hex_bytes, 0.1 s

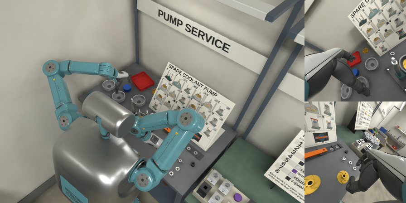R 60 1106 620, 7 99 13, 87 0 -49, 25, tips 17 19 107, 17 74 107, 6 43 74. L -148 1026 998, 1 100 0, -63 0 -77, 96, tips 15 12 123, 24 -104 125, 6 -106 126. Base. Camera 1240, 2 76 65, 100 -3 0

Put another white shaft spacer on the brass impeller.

7E28558C87E18018D7BDF800800800800800800800800800800800800800800800000800800800800800800800800800800800800
